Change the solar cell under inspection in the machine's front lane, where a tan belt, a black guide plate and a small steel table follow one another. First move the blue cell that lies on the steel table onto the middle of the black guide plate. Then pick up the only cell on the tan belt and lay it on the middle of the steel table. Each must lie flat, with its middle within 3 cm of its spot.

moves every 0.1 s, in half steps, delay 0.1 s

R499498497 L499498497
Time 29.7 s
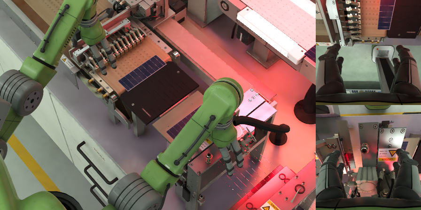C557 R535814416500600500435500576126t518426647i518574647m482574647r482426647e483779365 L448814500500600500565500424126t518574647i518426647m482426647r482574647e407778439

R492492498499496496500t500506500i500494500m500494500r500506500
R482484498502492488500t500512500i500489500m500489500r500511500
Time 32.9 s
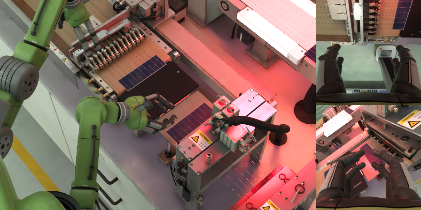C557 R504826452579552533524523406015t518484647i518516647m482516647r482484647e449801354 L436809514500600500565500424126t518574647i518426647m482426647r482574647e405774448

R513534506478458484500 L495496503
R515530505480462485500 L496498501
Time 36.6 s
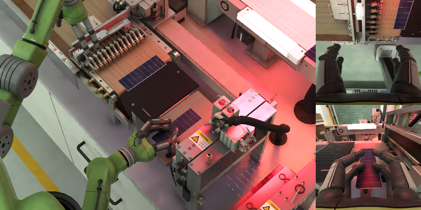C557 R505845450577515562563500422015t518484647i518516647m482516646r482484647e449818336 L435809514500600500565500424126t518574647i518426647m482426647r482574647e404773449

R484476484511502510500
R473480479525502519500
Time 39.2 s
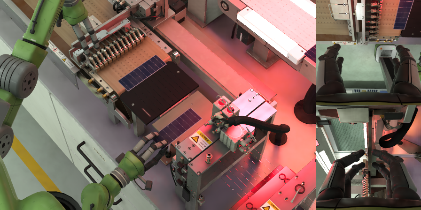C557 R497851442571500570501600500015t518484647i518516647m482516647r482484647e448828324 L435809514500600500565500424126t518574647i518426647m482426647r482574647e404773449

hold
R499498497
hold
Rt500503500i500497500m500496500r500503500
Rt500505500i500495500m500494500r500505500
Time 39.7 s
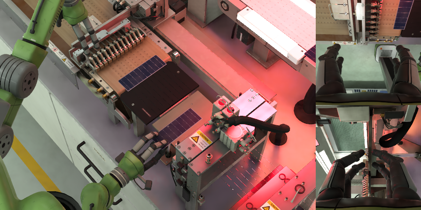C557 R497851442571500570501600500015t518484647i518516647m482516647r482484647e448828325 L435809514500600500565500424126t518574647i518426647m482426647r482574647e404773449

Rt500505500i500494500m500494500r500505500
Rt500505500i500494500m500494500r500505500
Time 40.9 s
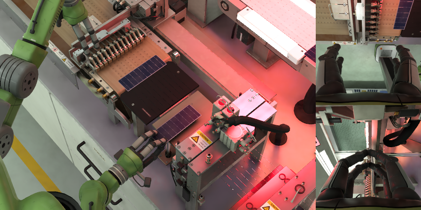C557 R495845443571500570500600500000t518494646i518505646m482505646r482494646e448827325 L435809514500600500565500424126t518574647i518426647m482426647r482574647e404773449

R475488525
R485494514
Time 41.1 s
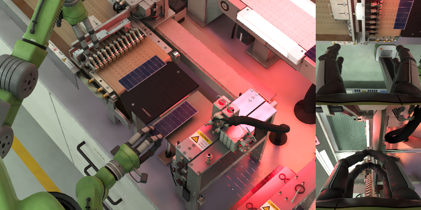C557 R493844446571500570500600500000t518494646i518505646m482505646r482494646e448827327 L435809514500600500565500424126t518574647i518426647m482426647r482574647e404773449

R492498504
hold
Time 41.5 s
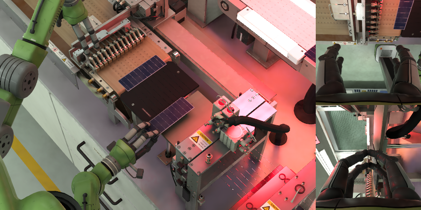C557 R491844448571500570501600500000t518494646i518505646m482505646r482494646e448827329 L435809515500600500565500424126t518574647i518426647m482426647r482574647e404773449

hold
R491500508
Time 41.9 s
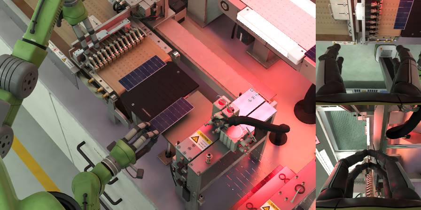C557 R490844449571500570501600500000t518494646i518505646m482505646r482494646e448827331 L435809514500600500565500424126t518574647i518426647m482426647r482574647e404773449

R431506562500502500500
R428508567
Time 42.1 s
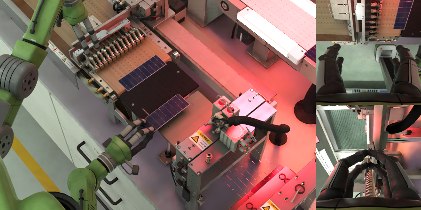C557 R486844453571499570501600500000t518494646i518505646m482505646r482494646e448827334 L435809514500600500565500424126t518574647i518426647m482426647r482574647e404773449

R436510559
R456514538499500502500
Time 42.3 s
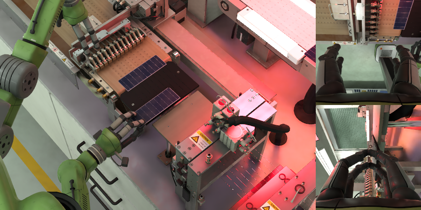C557 R478845460572499569501600501000t518494646i518505646m482505646r482494646e446827343 L435809514500600500565500424126t518574647i518426647m482426647r482574647e404773449

R477516518
R493518502
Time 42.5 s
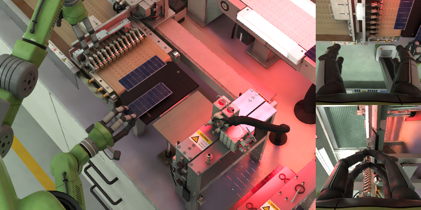C557 R473847465572499569501600501000t518494646i518505646m482505646r482494646e444827349 L435809515500600500565500424126t518574647i518426647m482426647r482574647e404773449

R498514499
R499510497t500504498i500494497m500494497r500506497
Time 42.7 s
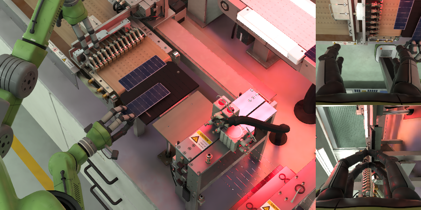C557 R472849466572499569500600500000t518494646i518505646m482505646r482494646e443826350 L435809515500600500565500424126t518574647i518426647m482426647r482574647e404773449

R498504499t500501500i500499500m500499500r500501500
Rt500499500i500501500m500501500r500499500
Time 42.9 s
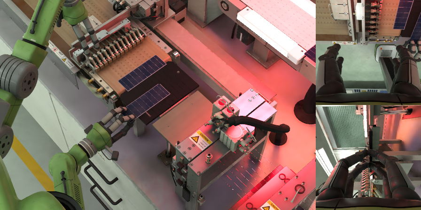C557 R472850466572500569500600500000t518494646i518506646m482505646r482493646e443827351 L435809514500600500565500424126t518574647i518426647m482426647r482574647e404773449

Rt500498500i500501500m500502500r500499500
Rt500498499i500502499m500502499r500498499
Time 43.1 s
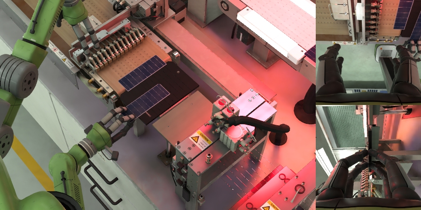C557 R472850466572500569500600500000t518493647i518507647m482506647r482492646e443827351 L435809515500600500565500424126t518574647i518426647m482426647r482574647e404773449

R501498496t500497500i500503500m500503500r500497500
Rt500493500i500508500m500508500r500492500
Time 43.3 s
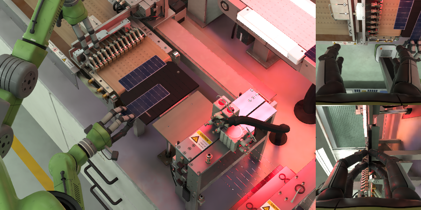C557 R472850466572500569500600500000t518492646i518508646m482507646r482492646e443827351 L435809515500600500565500424126t518574647i518426647m482426647r482574647e404773449

Rr500494500
Rm500506500r500496500
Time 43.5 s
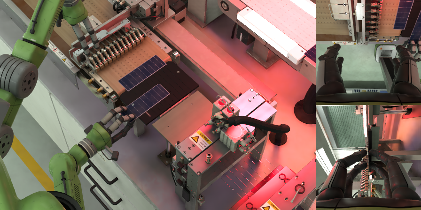C557 R472850466572500569500600500006t518489646i518510646m482510646r482489646e443827351 L435809514500600500565500424126t518574647i518426647m482426647r482574647e404773449

hold
Rt500499500
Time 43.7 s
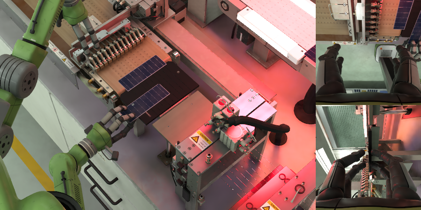C557 R472850466572500569500600500014t518485646i518515646m482515646r482485646e443827351 L435809515500600500565500424126t518574647i518426647m482426647r482574647e404773449

Ri500501500
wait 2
R489498488
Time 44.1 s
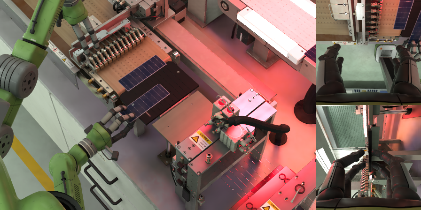C557 R472850466572500569500600500016t518484646i518516646m482516646r482485646e443827351 L435809515500600500565500424126t518574647i518426647m482426647r482574647e404773449

R480498479
R473498472
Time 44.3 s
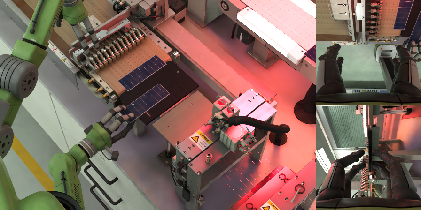C557 R472850465572500569500600500016t518484646i518516646m482516646r482485646e443827350 L435809515500600500565500424126t518574647i518426647m482426647r482574647e404773449

R477496474497500497500
R485484482483500486500
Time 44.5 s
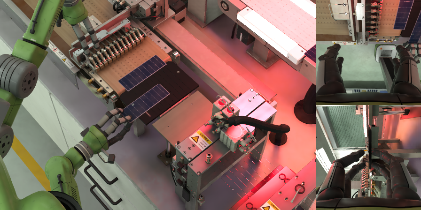C557 R469850463572500569500600500016t518484646i518516646m482516646r482485646e443827348 L435809515500600500565500424126t518574647i518426647m482426647r482574647e404773449

R494474492467500472500
R499464497449498458500
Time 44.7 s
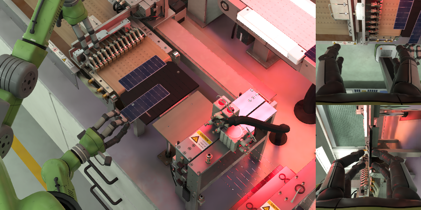C557 R467849461572501569504600495016t518484646i518516646m482516646r482485646e443827346 L435809514500600500565500424126t518574647i518426647m482426647r482574647e404773449

R501462498435496447500
R506468502430494443500
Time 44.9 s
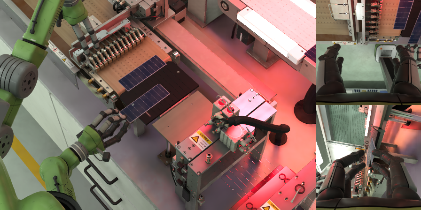C557 R467846461572503570518596478016t518484646i518516646m482516646r482485646e443826345 L435809515500600500565500424126t518574647i518426647m482426647r482574647e404773449

R511478506429494441500
R520484515428492438500
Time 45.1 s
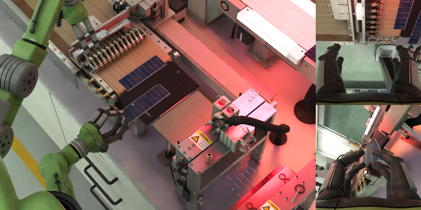C557 R467843461571506570536582456016t518484646i518516646m482516646r482485646e444824345 L435809515500600500565500424126t518574647i518426647m482426647r482574647e404773449

R529488522428490438500
R534490526433490447500
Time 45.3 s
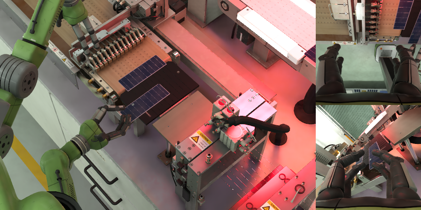C557 R469841463571509570553559439016t518484646i518516646m482516646r482485646e444823346 L435809514500600500565500424126t518574647i518426647m482426647r482574647e404773449

R536494526443490454500
R535504528457492465500
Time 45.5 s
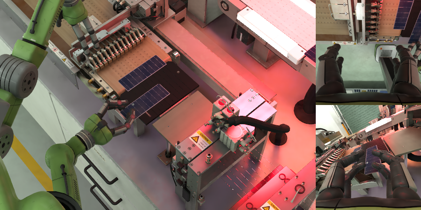C557 R473840466571512570564530430016t518484646i518516646m482516646r482485646e444821348 L435809515500600500565500424126t518574647i518426647m482426647r482574647e404773449

R533516528468494475500
R523522520483496488500e502488526
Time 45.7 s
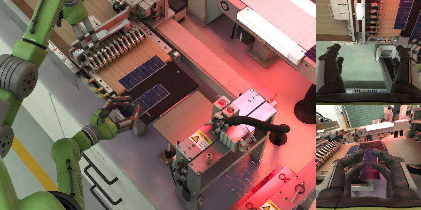C557 R476841469570514570569509428016t518484646i518516646m482516646r482485646e445819350 L435809515500600500565500424126t518574647i518426647m482426647r482574647e404773449

R513520511e503492518
R509510505e502496513
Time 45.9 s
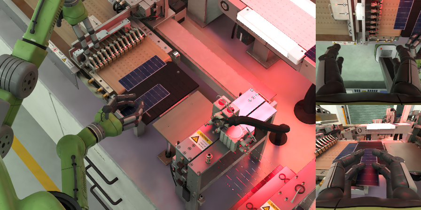C557 R479843472570515569570500429016t518484646i518516646m482516646r482485646e445818353 L435809515500600500565500424126t518574647i518426647m482426647r482574647e404773449

R511504506
R519502513r500499501
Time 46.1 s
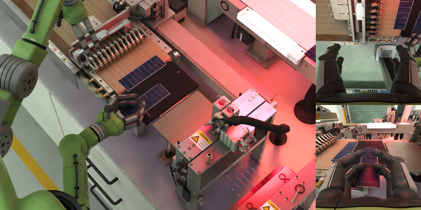C557 R480844473570515570571500429016t518484646i518516646m482516646r482485646e445818354 L435809515500600500565500424126t518574647i518426647m482426647r482574647e404773449

R527502521
R532504525r500499501
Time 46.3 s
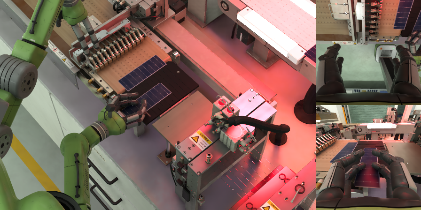C557 R482844474570515570571500429016t518484646i518516646m482516646r482485646e445818356 L435809514500600500565500424126t518574647i518426647m482426647r482574647e404773449

R534502526m500501501r500499501
R532502525
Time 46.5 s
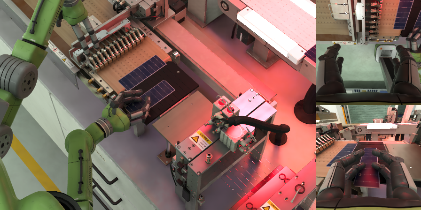C557 R485844477570515570571500429016t518484646i518516646m482516646r482485646e446817358 L435809514500600500565500424126t518574647i518426647m482426647r482574647e404773449

R529502522
R522502516500500500500r500498500
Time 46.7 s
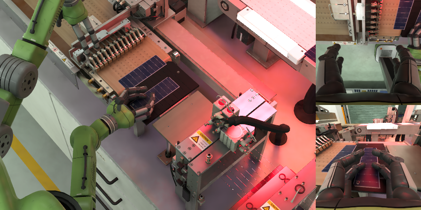C557 R488844480570515570571500429016t518484646i518516646m482516647r482484647e447816361 L435809515500600500565500424126t518574647i518426647m482426647r482574647e404773449

R516502509
R510502503
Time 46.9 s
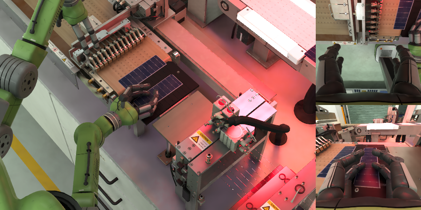C557 R491844482570515570571500429016t518484646i518516646m482516647r482484647e448816364 L435809514500600500565500424126t518574647i518426647m482426647r482574647e404773449

hold
hold
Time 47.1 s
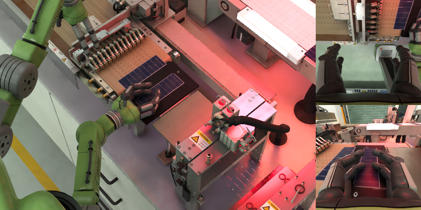C557 R492844483570515570570500429016t518484646i518516646m482516647r482484647e448816365 L435809514500600500565500424126t518574647i518426647m482426647r482574647e404773449

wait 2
R498490499
R496478501
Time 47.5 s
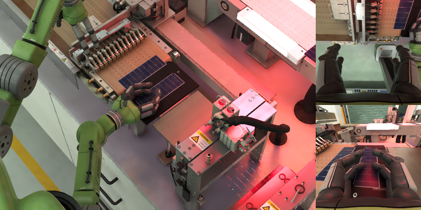C557 R492844483570515570571500429016t518484646i518516646m482516647r482484647e448816364 L435809514500600500565500424126t518574647i518426647m482426647r482574647e404773449

R490474511499500502500r500500501
R484482524496498505500r500501500
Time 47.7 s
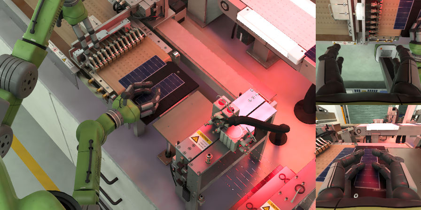C557 R492842484570516570571500429016t518484646i518516646m482516647r482483647e448815365 L435809515500600500565500424126t518574647i518426647m482426647r482574647e404773449

R476486543494496506500
R469488555491494510500
